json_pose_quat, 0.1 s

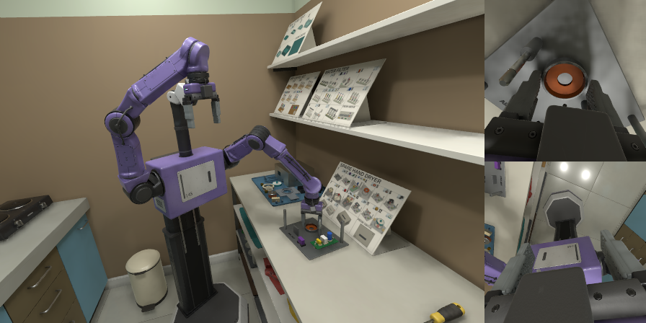R 351 -74 598, 0 0 -100, 0 -100 0, 94. L 507 364 34, 1 -1 -100, 93 37 0, 66. Base. Camera 975 -497 682, -70 65 -30, 70 71 -8
{"right": {"position": [0.351, -0.074, 0.598], "rotation": [0.002, -1.000, -0.001, -0.002], "gripper": 0.094}, "left": {"position": [0.507, 0.364, 0.034], "rotation": [0.006, 0.562, 0.827, -0.003], "gripper": 0.066}, "base": [0.000, 0.000, 0.000]}

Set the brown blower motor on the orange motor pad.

{"right": {"rotation": [0.002, -1.000, -0.001, -0.003]}, "left": {"position": [0.506, 0.365, 0.060]}}
